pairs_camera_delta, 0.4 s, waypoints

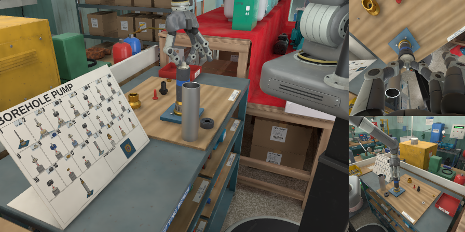R 32 -207 1036, 6 87 49, 90 -26 35, 15, tips 0 -20 176, 30 97 175, 0 19 178, -30 97 175. Base. Camera 546, 0 -88 -47

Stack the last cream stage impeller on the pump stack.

position x=-5 y=-10 z=+6 rotation rx=+0.0 ry=-0.4 rz=-0.2 grip=+10 thumb thumb_x=+0 thumb_y=-6 thumb_z=+0 index index_x=+0 index_y=+4 index_z=-2 middle middle_x=+0 middle_y=+6 middle_z=+0 ring ring_x=+0 ring_y=+4 ring_z=-2 | base forward=+0 left=+0 turn_left=+0.0
